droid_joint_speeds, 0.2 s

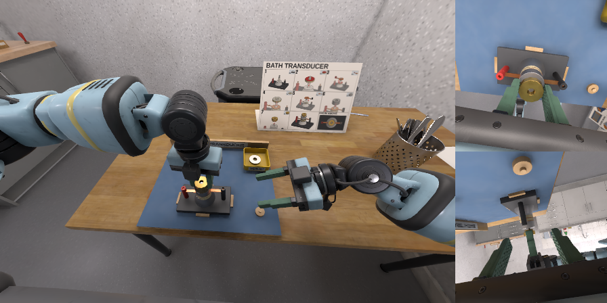R joints 83 56 -60 124 -70 43 -44, 421 -71 126, 0 91 -42, -100 0 0, 66. L joints 128 30 -92 114 94 -89 79, 440 88 116, 0 0 -100, -9 -100 0, 37. Torso joints 321. Base. Camera 221 5 472, 69 4 -72, 6 -100 0

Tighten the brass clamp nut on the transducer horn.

[-0.03, 0.00, -0.01, -0.01, 0.00, -0.01, -0.03, 0.40, -0.08, -0.02, 0.04, -0.01, -0.06, -0.06, -2.01, 0.72, 0.010, 0.000, 0.000, 0.00]
